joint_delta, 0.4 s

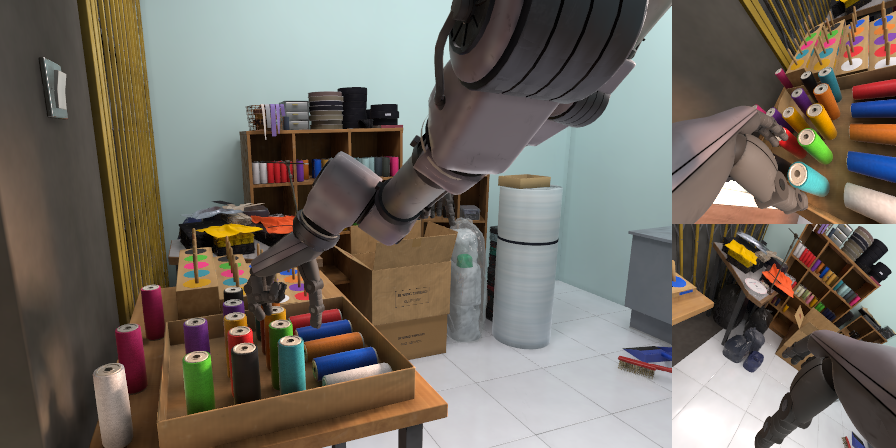R joints 27 -14 48 -22 -40 15, 625 -129 184, 0 0 -100, 100 0 0, 96, tips 15 -12 123, 26 105 124, 5 106 125, -16 106 122, -40 102 103. L joints -43 10 105 -32 -43 74, 194 385 155, 0 0 -100, -70 -71 0, 75, tips 15 -2 125, 25 -91 126, 5 -92 125, -11 -40 66, -27 -38 60. Torso joints 732. Base. Camera -416 502 420, 93 -30 -20, -31 -95 -2

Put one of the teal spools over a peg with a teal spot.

L505494463474527530500t500501500i500500500m500499500r500500500l500500499 B500500500
